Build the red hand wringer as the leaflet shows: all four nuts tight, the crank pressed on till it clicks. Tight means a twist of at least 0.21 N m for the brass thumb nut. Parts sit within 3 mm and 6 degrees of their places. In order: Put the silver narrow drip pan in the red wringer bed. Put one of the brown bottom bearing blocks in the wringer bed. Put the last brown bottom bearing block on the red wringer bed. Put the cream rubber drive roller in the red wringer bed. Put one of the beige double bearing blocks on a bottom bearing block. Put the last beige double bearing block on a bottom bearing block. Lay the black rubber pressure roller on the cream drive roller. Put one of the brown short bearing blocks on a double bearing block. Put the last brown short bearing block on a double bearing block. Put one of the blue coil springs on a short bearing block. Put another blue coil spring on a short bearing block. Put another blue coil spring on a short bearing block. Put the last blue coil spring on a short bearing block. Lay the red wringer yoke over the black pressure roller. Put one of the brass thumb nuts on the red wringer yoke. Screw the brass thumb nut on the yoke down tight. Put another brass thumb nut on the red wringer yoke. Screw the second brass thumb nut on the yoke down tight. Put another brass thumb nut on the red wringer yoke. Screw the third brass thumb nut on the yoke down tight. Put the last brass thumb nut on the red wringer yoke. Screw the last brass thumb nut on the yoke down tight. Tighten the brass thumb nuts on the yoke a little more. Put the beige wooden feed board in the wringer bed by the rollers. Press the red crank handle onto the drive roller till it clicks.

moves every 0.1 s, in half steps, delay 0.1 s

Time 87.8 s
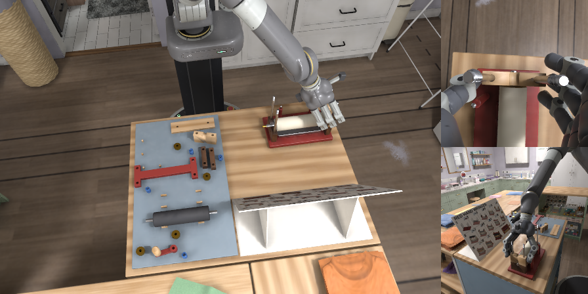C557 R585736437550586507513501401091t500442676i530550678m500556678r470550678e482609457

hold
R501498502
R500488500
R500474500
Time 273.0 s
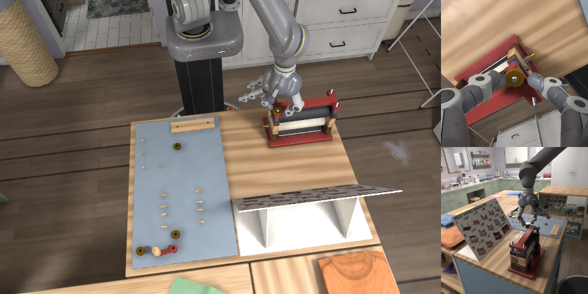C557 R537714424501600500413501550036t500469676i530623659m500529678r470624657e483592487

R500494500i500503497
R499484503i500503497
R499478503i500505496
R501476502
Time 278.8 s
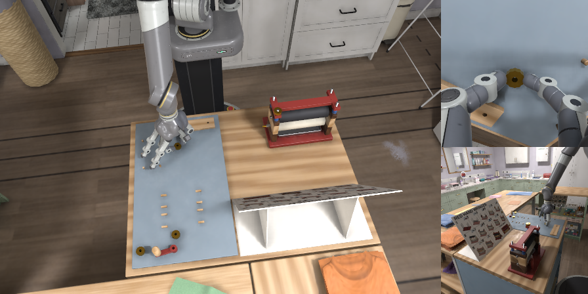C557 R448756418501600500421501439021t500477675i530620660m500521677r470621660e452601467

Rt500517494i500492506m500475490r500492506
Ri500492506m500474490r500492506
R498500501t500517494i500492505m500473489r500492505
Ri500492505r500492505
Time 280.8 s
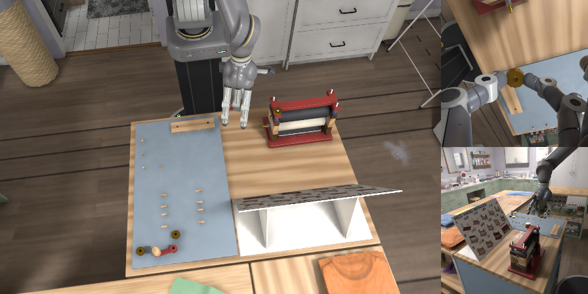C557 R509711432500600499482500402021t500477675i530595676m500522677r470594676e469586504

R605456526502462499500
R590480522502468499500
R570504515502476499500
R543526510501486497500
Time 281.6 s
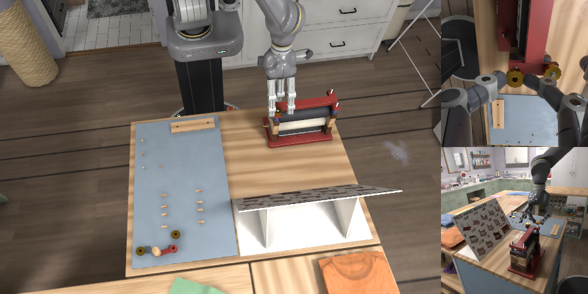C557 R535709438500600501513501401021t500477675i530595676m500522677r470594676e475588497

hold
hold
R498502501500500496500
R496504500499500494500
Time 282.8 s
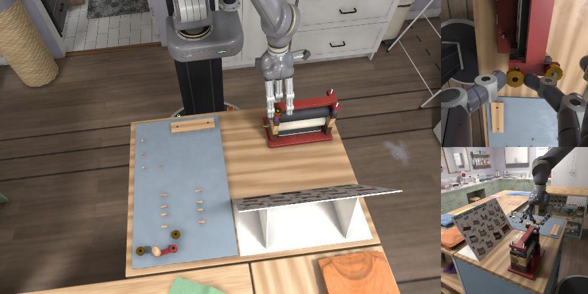C557 R535711438504600501513500401023t500477675i530595676m500523678r470594676e474587497

R500504500t500501500
Rm500498499
hold
Rt500502499m500497499
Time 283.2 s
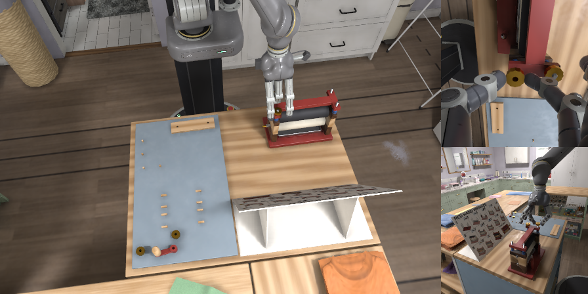C557 R535711438504600501513500401024t500476676i530595676m500524678r470594676e474588497

hold
Rt500496499m500502499
Rt500495499m500503499
Rt500495499m500503499
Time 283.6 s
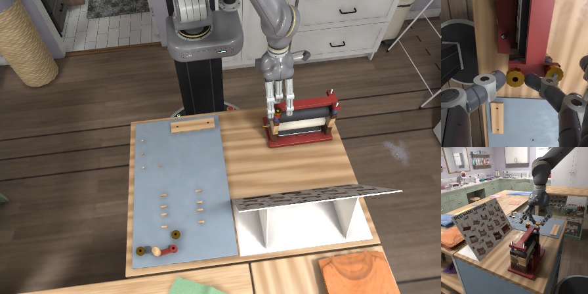C557 R535711438504600501513500401026t500475675i530595676m500524678r470594676e474588497

Rt500497500i500511494m500502500r500511494
R500502500t500498501i500517491m500502501r500520489e495500493
R502506499499500503500i500517490r500520488
R504508498500500504500t500499501i500515490r500515490
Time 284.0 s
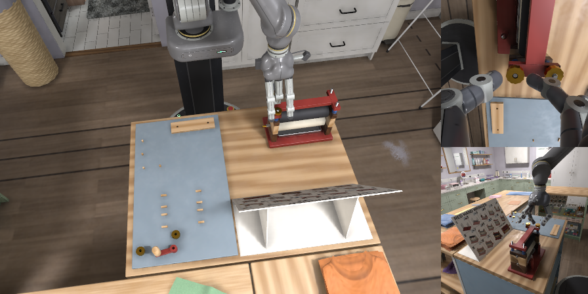C557 R535711438503600501513500401033t500471675i530607670m500527678r470608669e474588496

R506508499i500513490r500511492
R502506499499500503500i500510492r500508494
R499502498i500507495r500506495
Ri500504497
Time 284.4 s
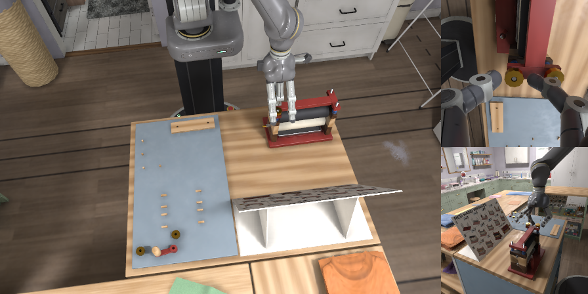C557 R535713438501600500513500401035t500470676i530622659m500528678r470622659e475588494

hold
hold
Rt500505500m500495500
hold
Rm500495500
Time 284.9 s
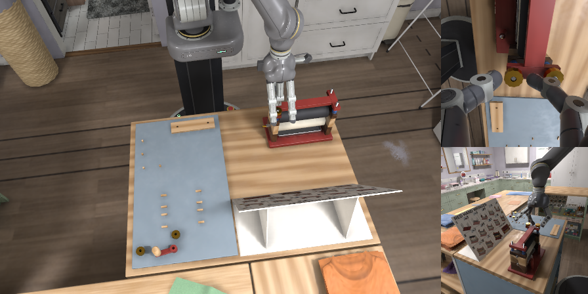C557 R535713438501600500513500401031t500472676i530625657m500526678r470624657e475588494

Rt500501500m500499500
Rt500505498i500498502m500491497r500498502
Rt500513495i500494505m500480492r500493506
Rt500521491i500493506m500469485r500493506
Rt500521491i500492506m500470485r500492506
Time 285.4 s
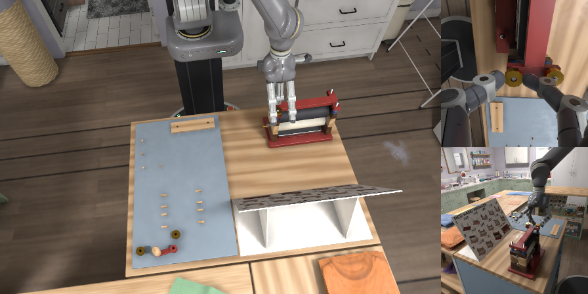C557 R535713438501600500513500401022t500475675i530623659m500520677r470622659e475588494

R500500500500522500500t500522492i500492506m500470486r500492506
R498500501502562499500i500492506r500492506
R498500501502590499500i500492505m500469486r500492505
R498500501501596502500i500492505m500470486r500492505
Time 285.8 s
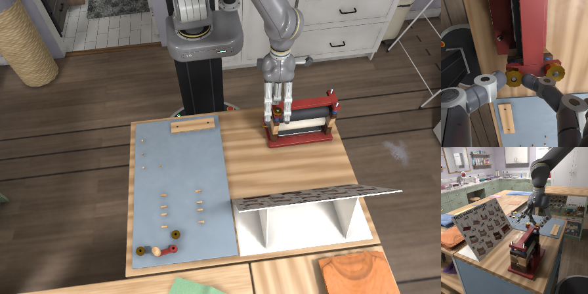C557 R535713438501600501491501400020t500477675i530613666m500520676r470612667e475588494

R498500501501596502500t500519493i500492505m500471487r500492505
R497500499500596500500t500518493i500492505m500472488r500492505
R498500501500596500500t500517494i500493504m500474489r500493504
R498500501500596500500t500516494m500476490
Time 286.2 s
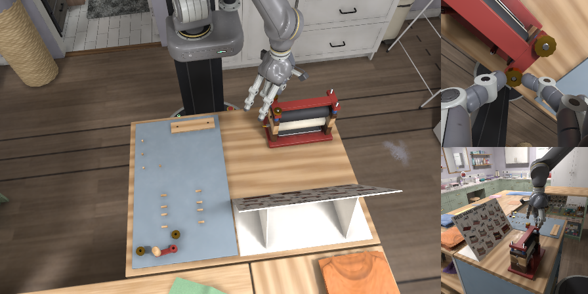C557 R535713438501600501425501434020t500477675i530603673m500520677r470603673e477588495

R498500501500596500500t500515495m500477491
R498500501500596500500i500498501m500479491r500498501
R498500501501596502500t500514495m500479492
R500500500501596502500m500480492
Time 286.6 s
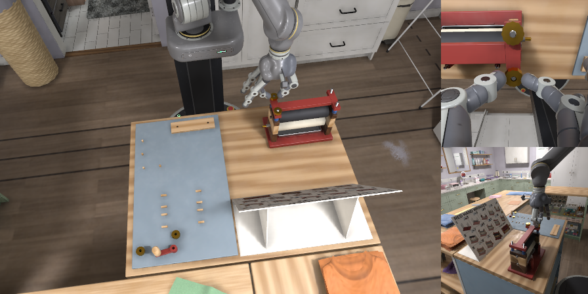C557 R535713439502600500400502503020t500476675i530599675m500520677r470598675e478588497

R500502500500596500500t500513495i500499500m500481493r500499500
R498500501500580500500i500499500m500482493r500499500
R498500501500542500500i500498500r500499500
R500502500501512502500i500497501m500483493r500498501
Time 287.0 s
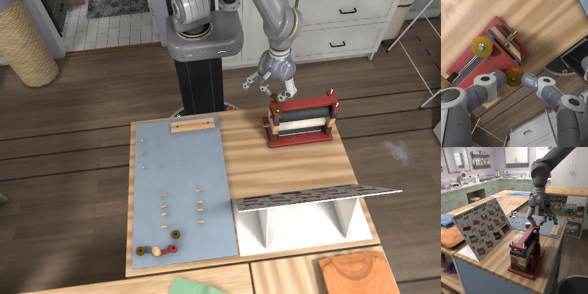C557 R535713439501600500425501566020t500476675i530597676m500520677r470597676e479588498

hold
hold
R498500501t500507498i500500501m500489497
Rt500501500i500501500m500498500r500501500
Rt500499500m500501500
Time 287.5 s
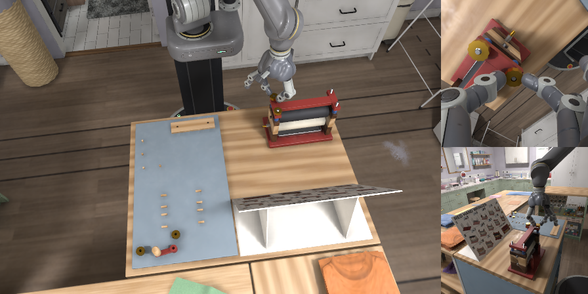C557 R535713439500600500429500570021t500476675i530595677m500520677r470595677e479588498

Rt500498500m500502500
Rt500497500m500503500
Rm500503500
Rt500498500
hold
Ri500510495m500502500r500509495
Rt500499500i500516491m500502500r500515491
R500500500499484498500i500521487m500502500r500516490
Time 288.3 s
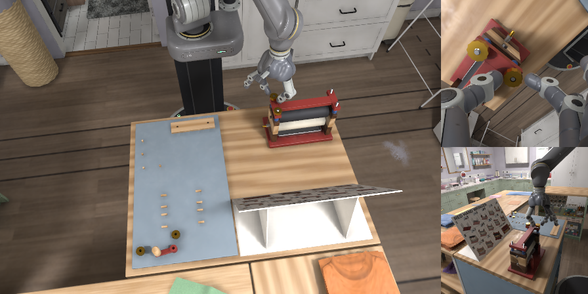C557 R535713439500600500429500570030t500471676i530597675m500525678r470598676e479588498

R500500500499446498500i500518487m500502500r500516489
R500500500500416500500i500513490r500515489
R499500498500406500500i500508494
R499500498500404500500r500506495
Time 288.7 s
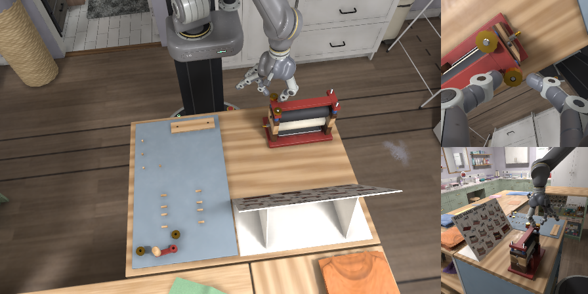C557 R535713439501600500408501539033t500471676i530620661m500527678r470618662e479588497

R500498500500404500500i500502498
R502498499499406498500
R502500499499406498500e490500491
R499502498500404500500i500504497
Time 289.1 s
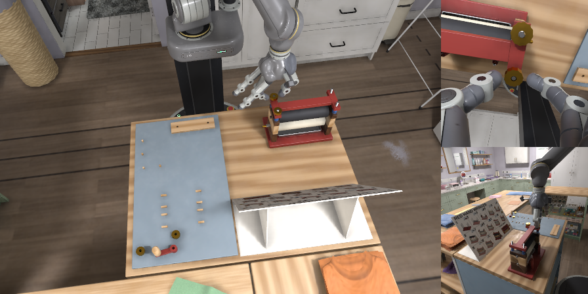C557 R535713439501600500406501467033t500471676i530622659m500527678r470624658e478588496

R499500498500404500500
R502500499500404500500i500502498
R500500500500402500500
R498500501499400498500
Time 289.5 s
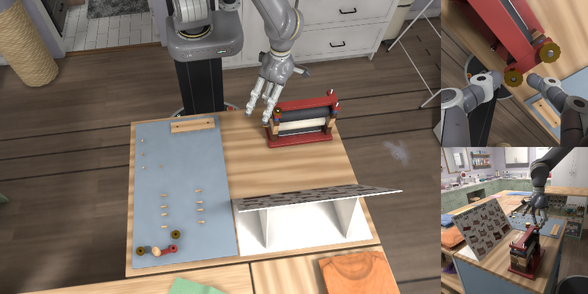C557 R535713438501600501454501411033t500471676i530625657m500527678r470624657e476588494

R498500501499400498500
R498500501500402500500
R500500500500402500500
R502500499500400500500
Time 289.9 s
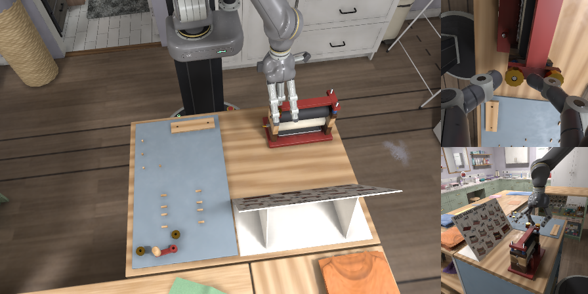C557 R535713438501600501529501404033t500471676i530625657m500527678r470624657e475588493

R500500500498400501500
R500500500498402501500
R501500502500402500500e486504487
R500500500500400500500
